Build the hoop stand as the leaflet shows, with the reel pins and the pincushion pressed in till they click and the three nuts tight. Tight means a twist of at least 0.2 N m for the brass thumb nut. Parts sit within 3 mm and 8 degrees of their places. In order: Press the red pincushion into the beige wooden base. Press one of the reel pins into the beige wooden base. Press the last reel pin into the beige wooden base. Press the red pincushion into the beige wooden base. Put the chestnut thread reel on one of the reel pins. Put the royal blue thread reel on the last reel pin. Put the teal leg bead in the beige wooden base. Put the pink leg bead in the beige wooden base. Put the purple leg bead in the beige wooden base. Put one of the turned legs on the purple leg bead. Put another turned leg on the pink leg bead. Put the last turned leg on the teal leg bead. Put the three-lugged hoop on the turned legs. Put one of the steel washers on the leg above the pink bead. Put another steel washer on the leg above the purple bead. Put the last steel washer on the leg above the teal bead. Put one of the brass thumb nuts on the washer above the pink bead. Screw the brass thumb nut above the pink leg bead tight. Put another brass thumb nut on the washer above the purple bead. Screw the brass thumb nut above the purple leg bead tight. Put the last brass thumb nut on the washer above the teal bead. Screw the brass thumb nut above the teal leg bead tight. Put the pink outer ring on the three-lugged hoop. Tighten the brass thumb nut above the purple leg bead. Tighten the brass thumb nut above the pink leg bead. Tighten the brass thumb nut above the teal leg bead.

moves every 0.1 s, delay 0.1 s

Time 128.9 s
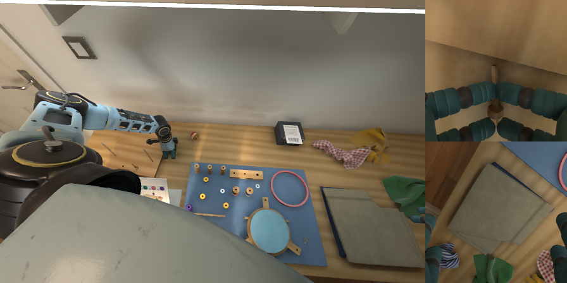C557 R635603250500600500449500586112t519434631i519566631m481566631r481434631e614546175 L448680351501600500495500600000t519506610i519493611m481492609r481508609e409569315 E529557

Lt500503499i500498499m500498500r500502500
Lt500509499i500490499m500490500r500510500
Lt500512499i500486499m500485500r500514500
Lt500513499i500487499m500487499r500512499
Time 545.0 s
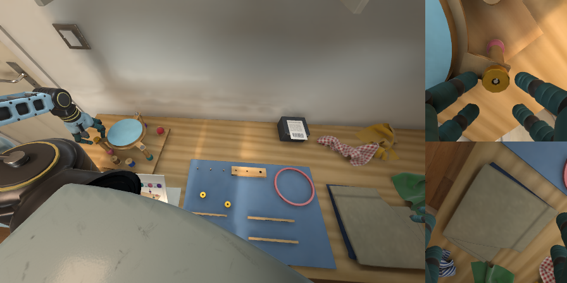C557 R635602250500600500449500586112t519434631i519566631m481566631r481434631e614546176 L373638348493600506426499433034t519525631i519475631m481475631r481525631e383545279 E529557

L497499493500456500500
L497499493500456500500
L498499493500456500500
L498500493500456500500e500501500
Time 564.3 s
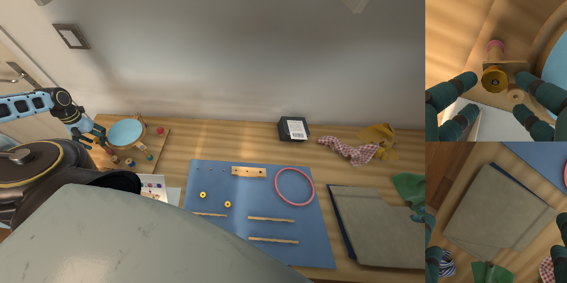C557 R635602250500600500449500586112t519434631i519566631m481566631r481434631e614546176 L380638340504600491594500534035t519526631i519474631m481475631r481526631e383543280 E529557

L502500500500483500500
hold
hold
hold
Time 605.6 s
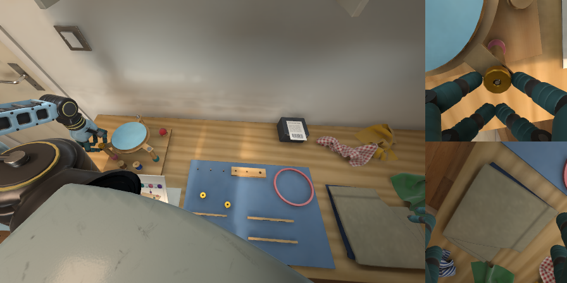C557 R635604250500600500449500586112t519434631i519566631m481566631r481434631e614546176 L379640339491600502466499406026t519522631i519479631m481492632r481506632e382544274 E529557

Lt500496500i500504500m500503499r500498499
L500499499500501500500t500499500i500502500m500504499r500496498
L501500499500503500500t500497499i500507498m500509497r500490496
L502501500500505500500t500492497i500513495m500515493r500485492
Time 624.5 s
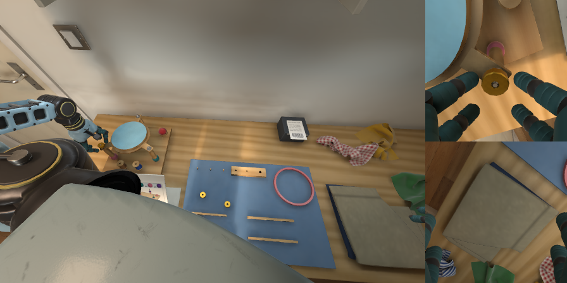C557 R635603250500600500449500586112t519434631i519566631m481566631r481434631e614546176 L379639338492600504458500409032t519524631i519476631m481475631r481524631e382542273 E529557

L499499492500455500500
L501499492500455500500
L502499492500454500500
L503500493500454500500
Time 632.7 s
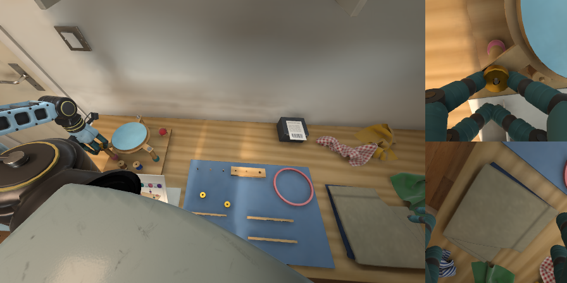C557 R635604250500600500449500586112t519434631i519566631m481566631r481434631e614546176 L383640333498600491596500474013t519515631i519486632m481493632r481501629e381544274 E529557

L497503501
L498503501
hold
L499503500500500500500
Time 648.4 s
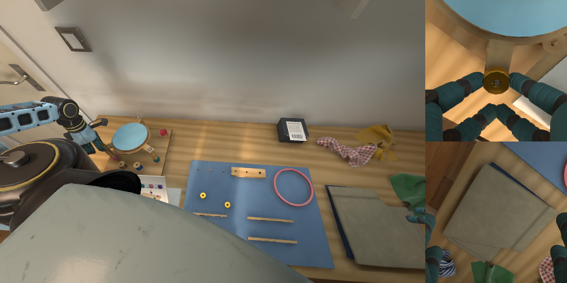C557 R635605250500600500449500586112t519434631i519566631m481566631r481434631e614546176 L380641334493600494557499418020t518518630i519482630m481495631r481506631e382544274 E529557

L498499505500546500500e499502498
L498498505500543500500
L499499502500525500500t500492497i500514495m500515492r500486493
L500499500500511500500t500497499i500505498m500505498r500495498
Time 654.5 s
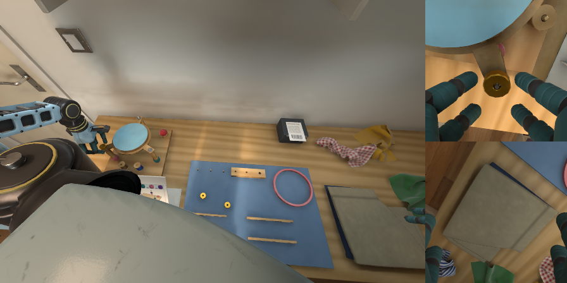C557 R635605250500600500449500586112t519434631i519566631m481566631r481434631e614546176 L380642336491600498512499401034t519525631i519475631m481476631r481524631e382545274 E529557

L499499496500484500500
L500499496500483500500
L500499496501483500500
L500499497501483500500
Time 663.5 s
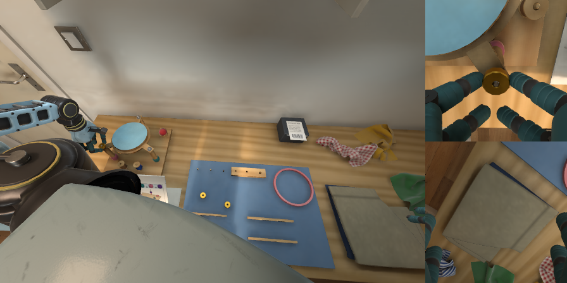C557 R635604250500600500449500586112t519434631i519566631m481566631r481434631e614546176 L379641337490600500492499400026t519521630i519479630m481484629r481512627e382543274 E529557

Lr500509503
Lm500496501r500506502
hold
hold
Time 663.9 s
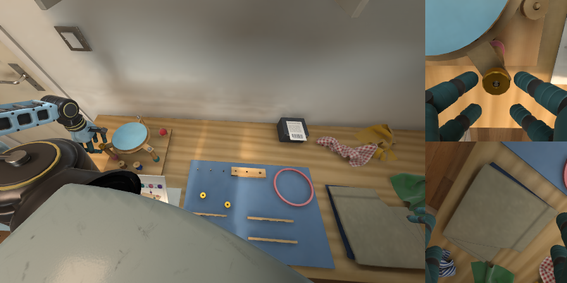C557 R635604250500600500449500586112t519434631i519566631m481566631r481434631e614546176 L379641337490600500492499400033t519524631i519475631m481477631r481523631e382543274 E529557

L500500498500492500500
L500500496500483500500
L501500495500473500500
L501500494500466500500e499502498
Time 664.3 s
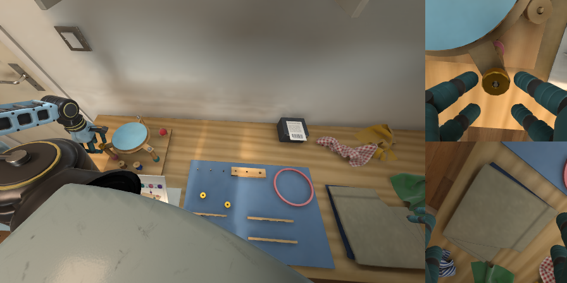C557 R635604250500600500449500586112t519434631i519566631m481566631r481434631e614546176 L379641336490600499505499400033t519524631i519475631m481476631r481524631e382543274 E529557

L502499494501462500500e500503497
L502499494501460500500e499502498
L503500494500460500500e500502499
L504499495500460500500
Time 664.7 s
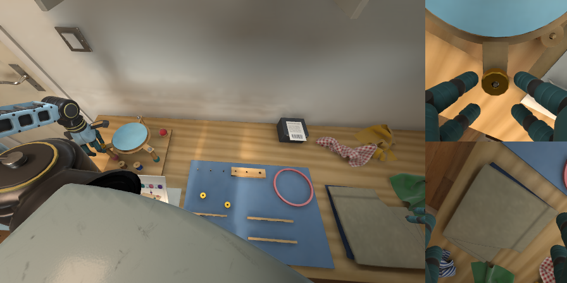C557 R635605250500600500449500586112t519434631i519566631m481566631r481434631e614546176 L380642334492600495551500414033t519524631i519475631m481476631r481524631e382545273 E529557

L504500495500460500500
L504500495500460500500
L505500496500460500500
L505500497500461500500
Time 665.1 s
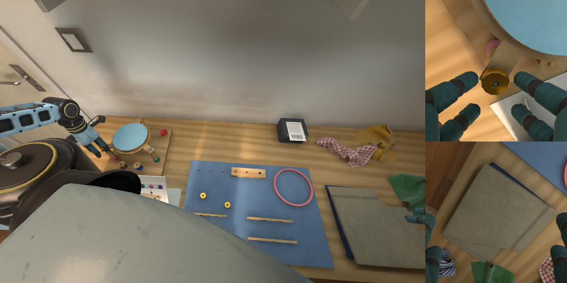C557 R635605250500600500449500586112t519434631i519566631m481566631r481434631e614546176 L382642333495600492586500449033t519524631i519475631m481476631r481524631e382545273 E529557

L505499498500466500500e500503498
L504499498500473500500
L503498499500484500500
hold
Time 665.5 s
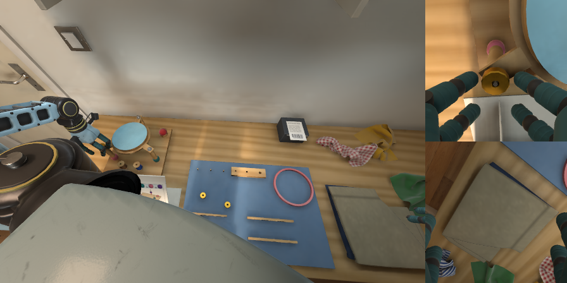C557 R635604250501600500449500586112t519434631i519566631m481566631r481434631e614546176 L384641332499600490599500487033t519524631i519475631m481476631r481524631e382544273 E529557

hold
hold
hold
L500500499
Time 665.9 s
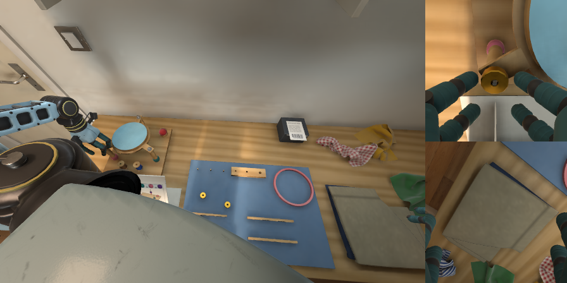C557 R635604250500600500449500586112t519434631i519566631m481566631r481434631e614546176 L385640332499600490599500490033t519524631i519475631m481476631r481524631e382544273 E529557

hold
L499500499
Lt500496500i500506500m500505500r500495500
L499500499
Lt500495500i500506500m500505500r500495500
Lt500495500i500506500m500505500r500495500
Lt500495500i500506499m500505500r500495500
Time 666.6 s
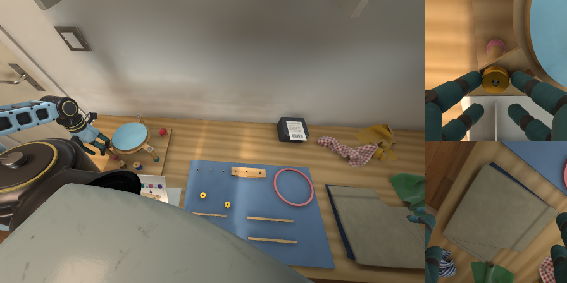C557 R635604250500600500449500586112t519434631i519566631m481566631r481434631e614546176 L384640332499600490599500490025t519521631i519480632m481480631r481520631e382544273 E529557

Lt500495500i500507499m500505500r500495500
Lt500498500i500502499m500505500r500495500
Lt500501500m500505500r500495500
Lm500505500r500495500
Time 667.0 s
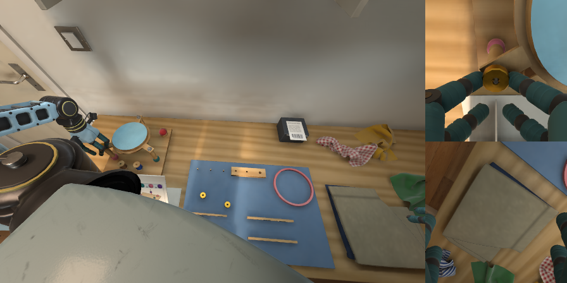C557 R635604250500600500449500586112t519434631i519566631m481566631r481434631e614546176 L384640332499600491599500490017t519516631i519483632m481486631r481514631e382544273 E529557

Lm500505500r500495500
Li500501500m500505500r500495500
Li500501500m500505500r500495500
Lt500496499i500506498m500505498r500495498
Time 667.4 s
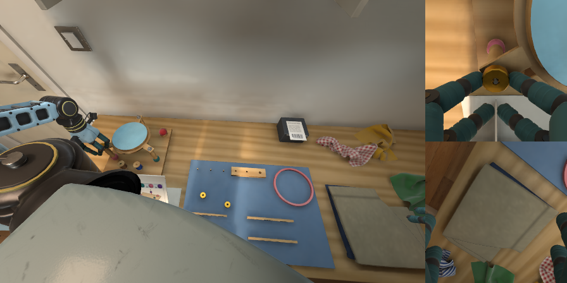C557 R635604250500600500449500586112t519434631i519566631m481566631r481434631e614546176 L384640332499600491599500490021t519518631i519481631m481492631r481508631e382544273 E529557

Lt500487495i500520492m500517490r500483490
Lt500479491i500531484m500527482r500473482
Lt500479489i500533481m500529479r500471479
Lt500480490m500528480r500472480
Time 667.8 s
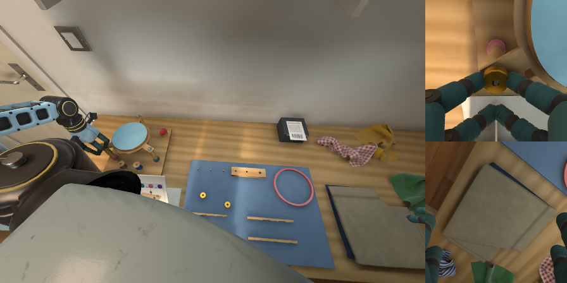C557 R635604250500600500449500586112t519434631i519566631m481566631r481434631e614546176 L384640332499600490599500490013t519514630i519485630m481496629r481503629e382544273 E529557

hold
hold
hold
hold
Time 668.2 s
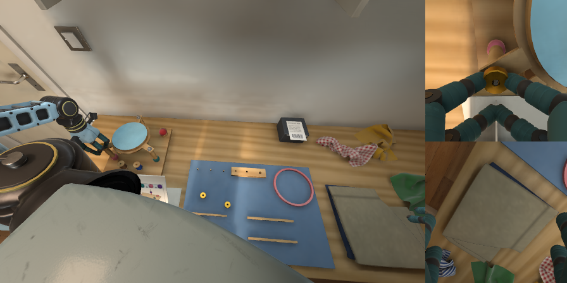C557 R635604250500600500449500586112t519434631i519566631m481566631r481434631e614546176 L384641332499600490599500489012t518513629i519486630m481497629r481503629e382544273 E529557

hold
hold
hold
L497500500500519500500
L494500501500538500500
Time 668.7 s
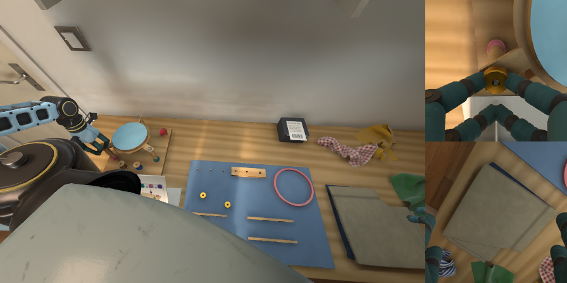C557 R635604250500600500449500586112t519434631i519566631m481566631r481434631e614546176 L384641332499600491599500488012t518513629i519486630m481497629r481503629e382544273 E529557

L492500502500551500500
L493500504500552500500e499501500
L495500504500537500500e500502500
Lm500527481
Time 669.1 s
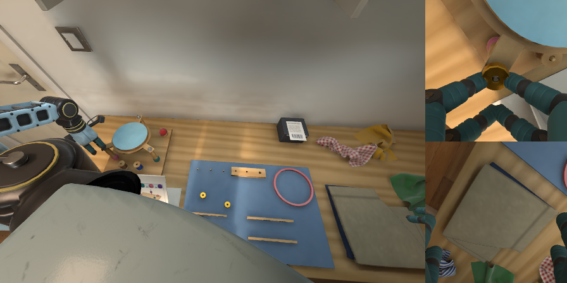C557 R635605250500600500449500586112t519434631i519566631m481566631r481434631e614547176 L381641333494600492576500435010t519513629i519486630m481497629r481504630e382545274 E529557

hold
Lt500487494i500523486m500528481r500471480
Lr500470479
Lt500506505i500494505m500498502r500500501
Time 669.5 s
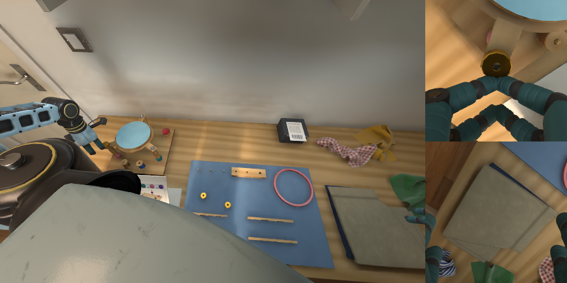C557 R635605250501600500449500586112t519434631i519566631m481566631r481434631e615546176 L381642333493600493570500428000t518504626i519497626m481498629r481504630e382545273 E529557

Lt500512505i500487505m500488502r500510501
Lt500520505i500478505m500479502r500520501
Lt500520502i500477502
Lt500511500i500481500m500488500
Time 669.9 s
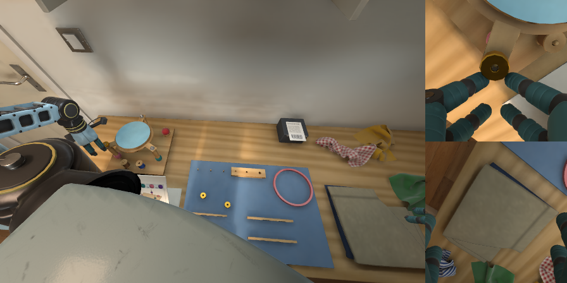C557 R635605250500600500449500586112t519434631i519566631m481566631r481434631e615546176 L381642334493600493570500428021t518519631i519482631m481484631r481516631e382545273 E529557

Lt500502500i500494500
Li500502500
Li500505500
hold
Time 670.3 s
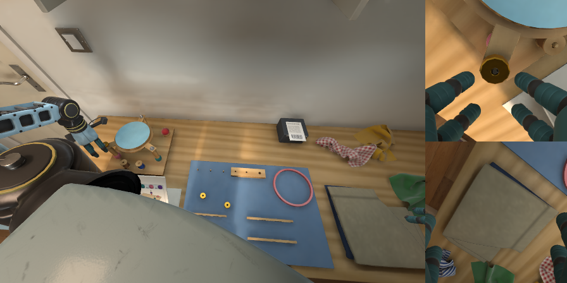C557 R635605250500600500449500586112t519434631i519566631m481566631r481434631e614546176 L381642333493600493570500428036t518525631i519473631m481476631r481524631e382545273 E529557

hold
L501499500m500499500r500501500
L501499501
L502499503500499500500
L503500504
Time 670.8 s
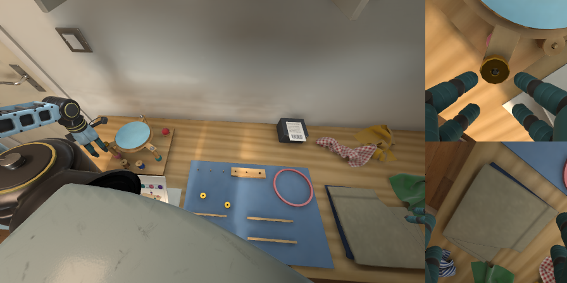C557 R635605250500600500449500586112t519434631i519566631m481566631r481434631e614546176 L381642334493600493570500429033t518525631i519475631m481475631r481525631e382545274 E529557

L504500504500498500500
L504499504
L504499503
hold
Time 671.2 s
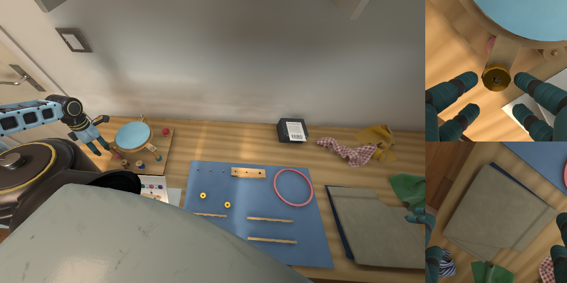C557 R635605250500600500449500586112t519434631i519566631m481566631r481434631e614546176 L383642336493600493571500430033t518525631i519475631m481475631r481525631e382546275 E529557

hold
hold
Lt500494500i500505500m500505500r500494500
hold
L500499500500499500500t500494500i500505500m500505500r500494500
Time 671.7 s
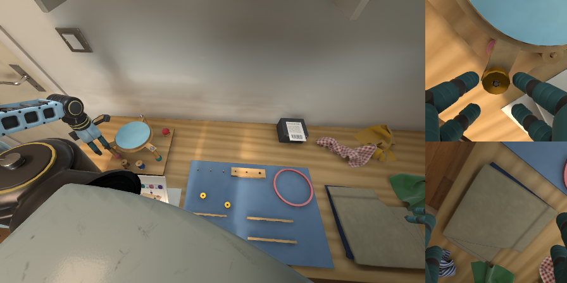C557 R635605250500600500449500586112t519434631i519566631m481566631r481434631e614546176 L383642336493600493571500430028t518522631i519477631m481477631r481523631e382546276 E529557

Lt500494500i500505500m500505500r500494500
Lt500499500i500505500m500505500r500494500
Li500501500m500505500r500494500
L500500499m500505500r500494500
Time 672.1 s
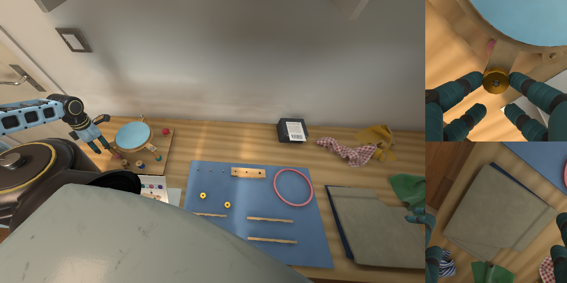C557 R635605250500600500449500586112t519434631i519566631m481566631r481434631e614546176 L383642336494600493572500431022t518519632i519481632m481483631r481516631e382546276 E529557

Lm500505500r500494500
Lm500505500r500494500
Lm500505500r500494500
Lm500505500r500494499
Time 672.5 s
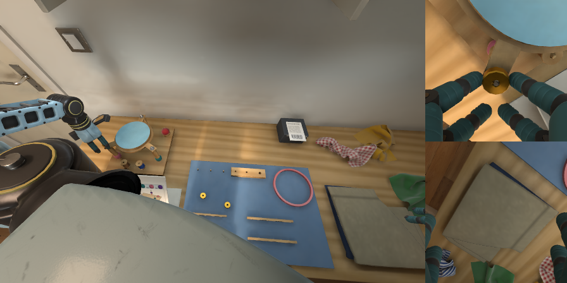C557 R635605250500600500449500586112t519434631i519566631m481566631r481434631e614546176 L383642336494600493572500431023t518519632i519480632m481489631r481509631e382546276 E529557

Lm500505500
Lm500505500r500498500
Lt500495498i500506498m500504498r500495498
Lt500491497i500511496m500509495r500490495
Lt500490497i500513496m500510494r500488494
Li500513496
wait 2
L498499501500514499500
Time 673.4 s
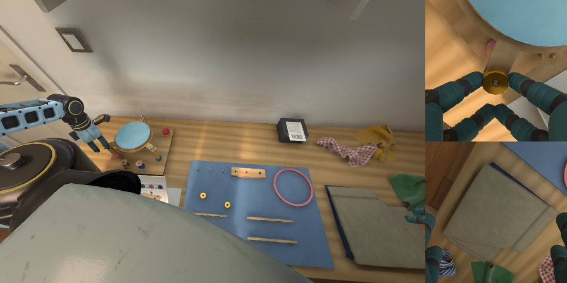C557 R635605250500600500449500586112t519434631i519566631m481566631r481434631e614546176 L383642336493600493572500431020t518517631i519481631m481493630r481505631e382546276 E529557

L497499502500525499500
L497499502500523500500
hold
hold
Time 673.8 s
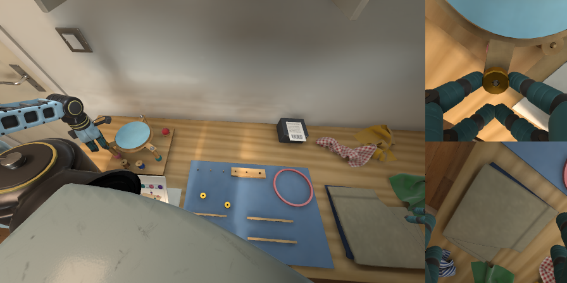C557 R635605250500600500449500586112t519434631i519566631m481566631r481434631e614546176 L383642337493600494556499417020t519517631i519481631m481493630r481504631e382545276 E529557

hold
hold
L499500501501512500500t500488495i500518493m500515492r500484491
L498500503501522500500t500485494i500523490m500520489r500480488
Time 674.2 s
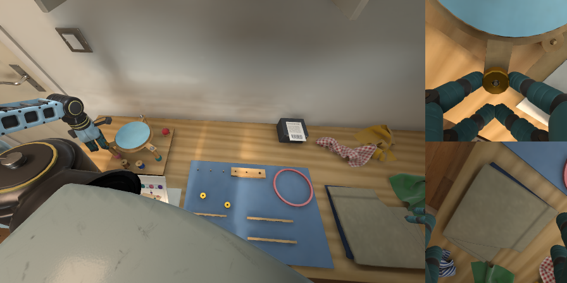C557 R635605250500600500449500586112t519434631i519566631m481566631r481434631e614546176 L382642337492600494552499415020t519517631i519481631m481493630r481504631e382545276 E529557

L499500503500520500500r500479488
hold
Lt499485494
hold
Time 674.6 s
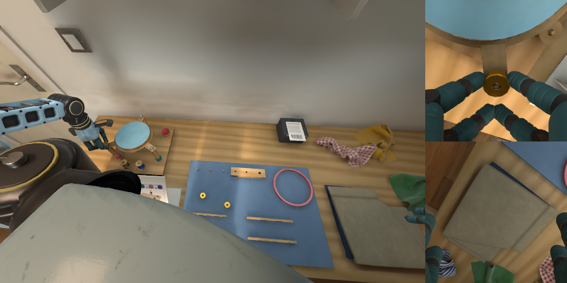C557 R635605250500600500449500586112t519434631i519566631m481566631r481434631e614546176 L382642338491600496534499406018t519517631i519483631m481493630r481504630e382545277 E529557

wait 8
Li501522491
Li501522491
Li502522491
Li502522490
Li502522490
Li502522490
Li502522490
Li502522490
Lt499490496i501514494m500514493r500486492
Lt500498499i500503499m500503499r500497499
Lt500501500i500498500m500498500r500502500
Lt500503500i500497500m500496500r500503500
Lt500506500i500494500m500492500r500508500
Lt500509500i500490500m500486500r500517500
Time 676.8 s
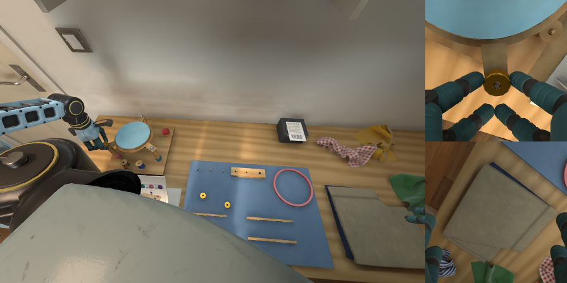C557 R635605250500600500449500586112t519434631i519566631m481566631r481434631e614546176 L382642338491600496534499406024t519521631i519480631m481490631r481507631e382545277 E529557

Lt500506500i500495500r500516500
Lt499500500i500499500
Li500502500m500496500
Lt500497500
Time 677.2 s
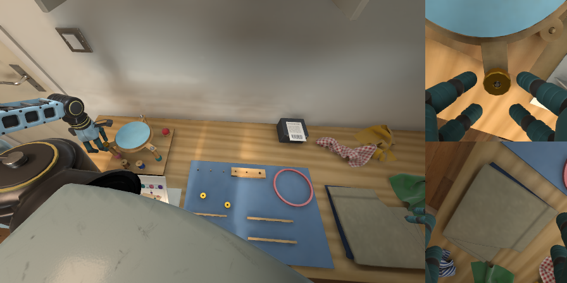C557 R635605250500600500449500586112t519434631i519566631m481566631r481434631e614546176 L382642338491600496534499406036t519526631i519474631m481478631r481522631e382545277 E529557

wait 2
L498499498
Lt500495500i500505500m500504500r500496500
L498499498
Lt500495500i500505500m500504500r500496500
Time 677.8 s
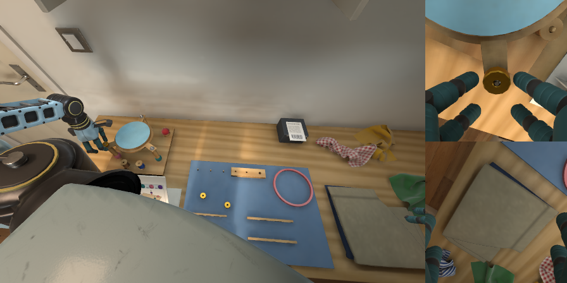C557 R635605250500600500449500586112t519434631i519566631m481566631r481434631e614546176 L382642338491600496534499406030t519523631i519477631m481477631r481523631e382545276 E529557

Lt500495500i500505500m500504500r500496500
L500500499t499500500i500502500m500504500r500496500
Li500500499m500504501r500496501
Lt500500499i500500499m500504500r500496500
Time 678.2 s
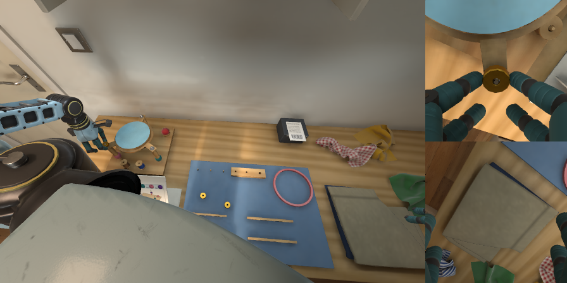C557 R635605250500600500449500586112t519434631i519566631m481566631r481434631e614546176 L381642337491600496534499406023t519519632i519480631m481482631r481518631e382545276 E529557

Lm500505500r500495500
Lm500505500r500495500
Li500499500m500505500r500495500
Lm500505500r500495500
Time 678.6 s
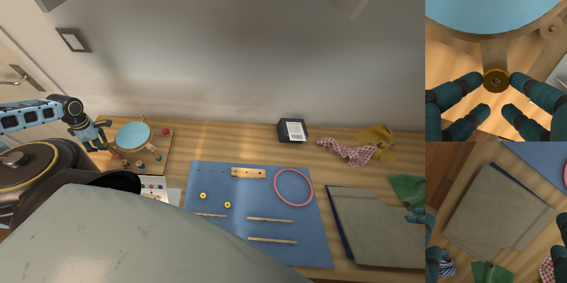C557 R635605250500600500449500586112t519434631i519566631m481566631r481434631e614546176 L381642337491600496534499406024t519520631i519480631m481487631r481513631e382545276 E529557

Lm500505500r500495500
Lm500505500r500495500
Li500501500m500501499r500499499
Lt500491497i500514495m500512493r500488493
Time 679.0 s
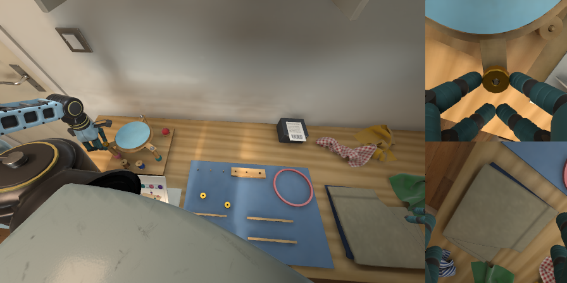C557 R635605250500600500449500586112t519434631i519566631m481566631r481434631e614546176 L381642337491600496534499406025t519520631i519479631m481493631r481507631e382545276 E529557

Lt500483493i500526489m500523485r500477485
Li500524490m500522487r500478487
Lm500522487
Lt500483493i500526488m500524485r500476485
Lt500488496i500518493m500517491r500483491
